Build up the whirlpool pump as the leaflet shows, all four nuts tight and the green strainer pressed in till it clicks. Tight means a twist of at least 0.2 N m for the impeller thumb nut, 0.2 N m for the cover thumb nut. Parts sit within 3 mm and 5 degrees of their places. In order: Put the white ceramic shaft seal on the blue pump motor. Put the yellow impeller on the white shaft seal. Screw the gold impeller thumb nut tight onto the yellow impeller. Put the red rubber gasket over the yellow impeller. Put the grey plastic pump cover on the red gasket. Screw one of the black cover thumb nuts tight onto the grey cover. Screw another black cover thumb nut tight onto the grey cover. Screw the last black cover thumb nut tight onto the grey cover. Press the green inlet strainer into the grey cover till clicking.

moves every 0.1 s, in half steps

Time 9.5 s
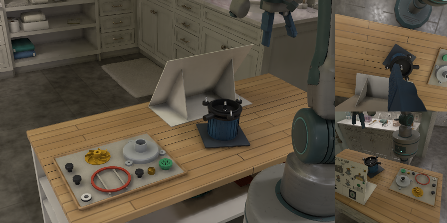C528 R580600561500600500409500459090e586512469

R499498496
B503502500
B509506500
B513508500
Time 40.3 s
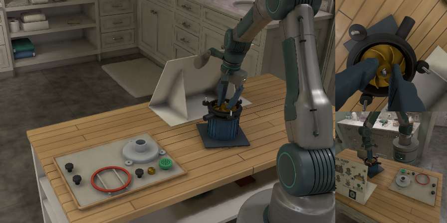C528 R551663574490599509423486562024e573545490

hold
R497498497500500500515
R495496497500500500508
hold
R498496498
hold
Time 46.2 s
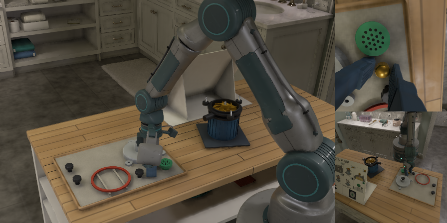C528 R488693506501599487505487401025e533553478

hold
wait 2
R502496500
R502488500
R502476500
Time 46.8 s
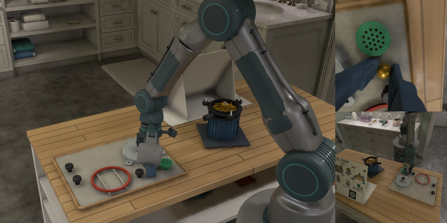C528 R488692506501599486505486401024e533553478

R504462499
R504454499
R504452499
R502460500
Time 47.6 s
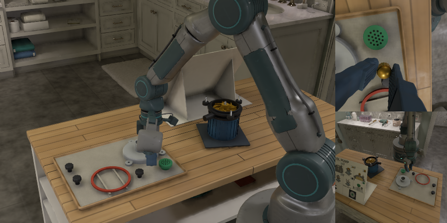C528 R488682506501599486505486401024e539548474

R510476506500494500500
R522456517500486500500
R548438540500470500500
R573438561500454500500
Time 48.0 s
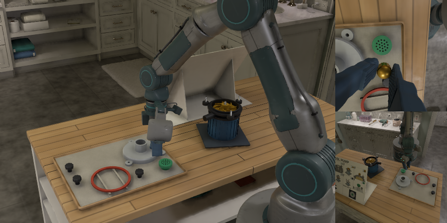C528 R492675510502599487516486402024e543545473

R583434576500444500500
R585434577500440498500
R583432578502440498500
R586434579502440498500
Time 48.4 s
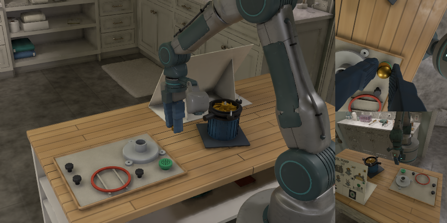C528 R508662525506599488553486416024e554542474

R588438581502440498500
R588444583502440498500
R591454586502440498500
R592462590502438498500
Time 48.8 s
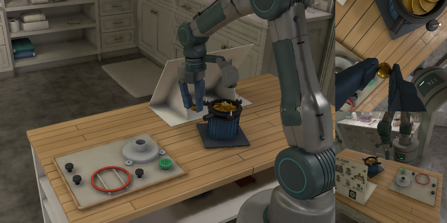C528 R528650543511599492585486449024e561540476

R593474592502438498500
R593482592502440500500
R595490593502440500500
R594496591504442499500
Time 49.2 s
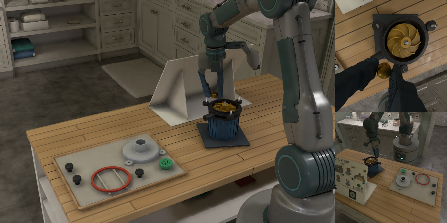C528 R547647562513599497598487489024e567542482

R579512576503450497500
R560526556503462497500
R531536530502478500500
R508538510502492500500
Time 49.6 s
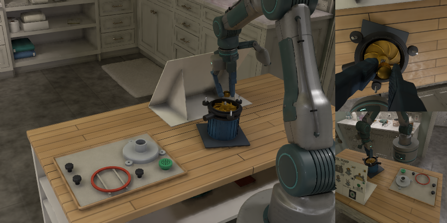C528 R557653572513599501599487511024e570545489

R498526500
hold
hold
hold
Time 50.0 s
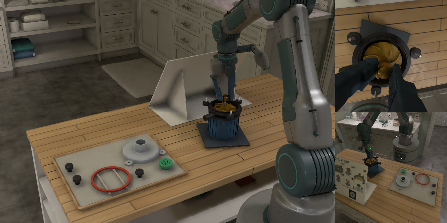C528 R557655572514599501598486511024e570546490

hold
hold
R497498497
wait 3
R502502498
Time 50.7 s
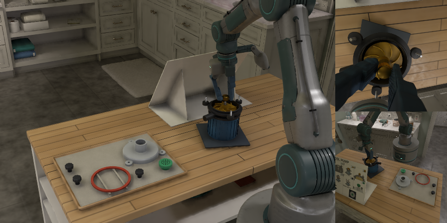C528 R557655572514599501598486511024e570546490

R502508498
R502514498
R500516498
R500510498
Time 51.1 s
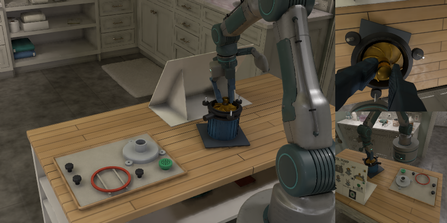C528 R557658572514599501598486511024e569546491

hold
hold
R498498492500548502500
R497498486500598502500
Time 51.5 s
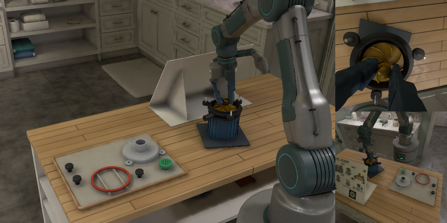C528 R557659572514599500599486501024e569547492

R495498485500628500500
R493498485500628500500
R489498488500628500500
R488498491500628500500
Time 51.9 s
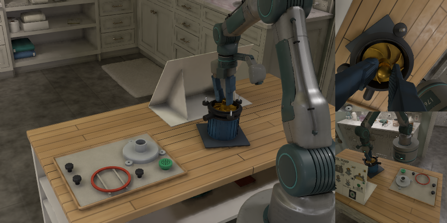C528 R555659569509599489563486424024e570549495

R486498493500628502500
R487498495500628502500
R485498499500628500500
R486498503500630500500
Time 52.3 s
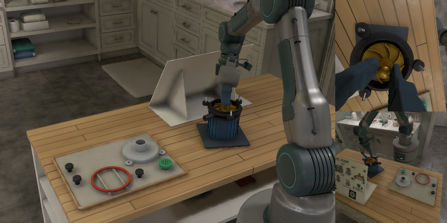C528 R552659568498599486480486403024e572549496

R489498505500630500500
R491498506500628502500
R494498510502628500500
R496498509502628500500
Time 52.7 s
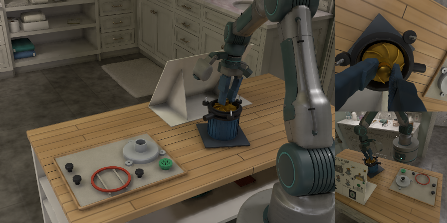C528 R550659570488599492418486445024e573547493

R498498511500628500500
R500498510500628500500
R504498509500628500500
R506498509502628500500
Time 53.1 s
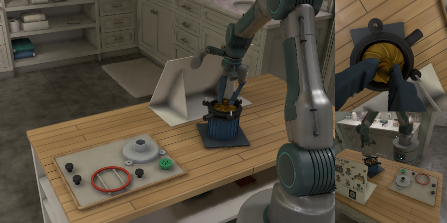C528 R550659573487599505410486540024e574545490

R510498506502626500500
R511498504502624500500
R513498501500622500500
R512498499500622500500
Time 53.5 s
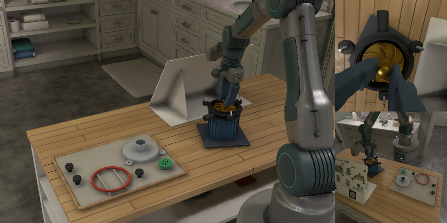C528 R553659575496599513473486595024e573544488

R513498495500624500500
R513498493500626498500
R512498489500628498500
R509498488500624500500
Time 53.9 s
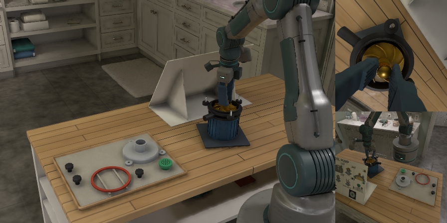C528 R555659574508599511555486582024e571545489

R506498488500588500500
R501498494500540498514
R502498498500508498509
R504498501
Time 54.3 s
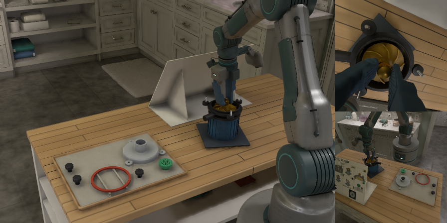C528 R556659573512599507583486554024e570545490

hold
hold
R502498498500500500500
hold
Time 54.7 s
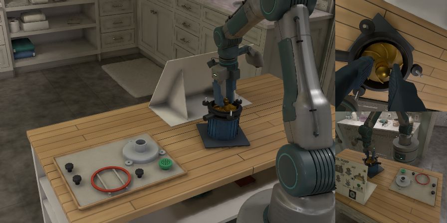C528 R557659574512599508583486555033e570546490

hold
hold
hold
R495496503500450500500
R488496509500402500500
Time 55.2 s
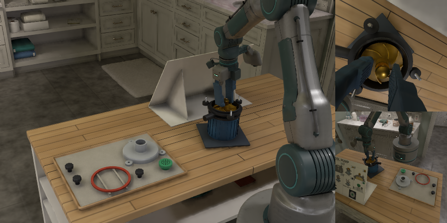C528 R556659575510599509570486570033e570545490

R483496508500376500500
R482498504500374502500
R484496502500374502500
R485496497500374502500
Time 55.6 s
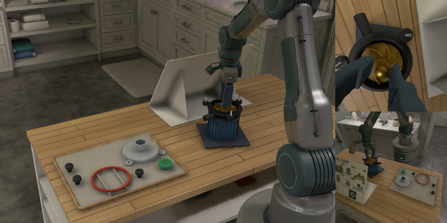C528 R553659576499599513491487599033e572544489

R482498494500374502500
R481498490500374502500
R485498487500374502500
R488496482500374500500
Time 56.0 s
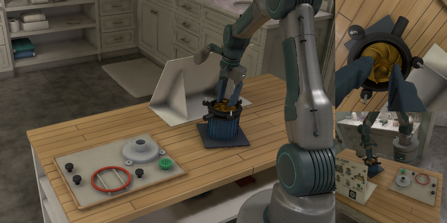C528 R550659574489599508418486556033e573545489

R492498481500374500500
R494498481500374502500
R500498482498374502500
R504496481498374500500
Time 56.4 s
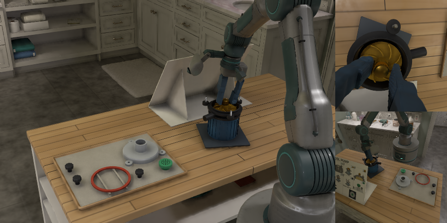C528 R549659571486599498402486484033e573546492

R508498482500374500500
R511498483500374500500
R515498486500374500500
R516498488500374498500
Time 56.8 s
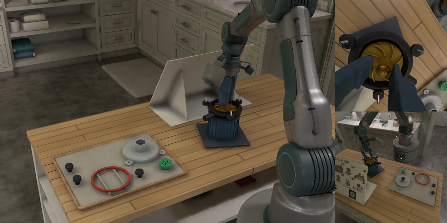C528 R551659568494599488460486409033e572548494

R517498492500374498500
R518498496500374498500
R518500500500374498500
R517500504500374498500
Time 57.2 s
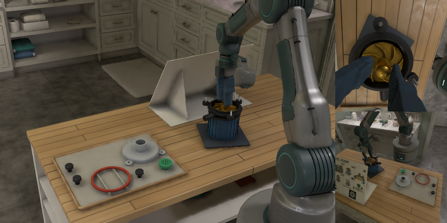C528 R555659568506599488544486411033e571549495

R516498509500374498500
R513496511500384500500
R506496507500424500500
R500496502502468500479
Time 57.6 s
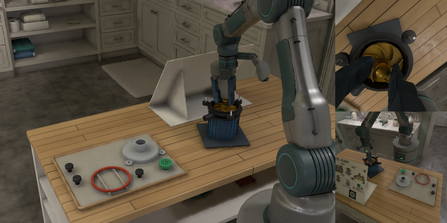C528 R557659570512599493590486458033e570548494

R498496500
R498496498
R498498498
hold
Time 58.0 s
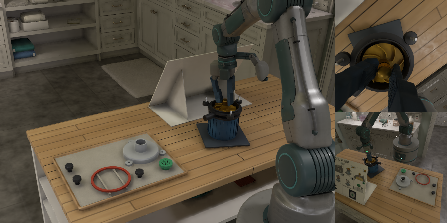C528 R556659570513599494590486458024e569548494

hold
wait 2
R496498493500550500500
R493498487500598500500
R489498486500624500500
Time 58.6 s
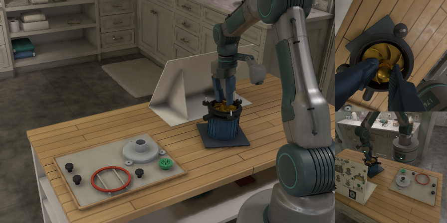C528 R556659569509599490564486425024e570549495

R487498489500626500500
R486498493500626500500
R485498495500626502500
R484498500500626502500
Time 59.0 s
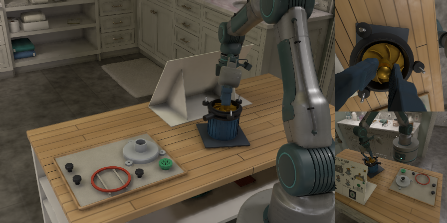C528 R553659568498599486483486402024e571549496

R484498502500626500500
R485498505500624500500
R488498509500624500500
R491498512502626502500
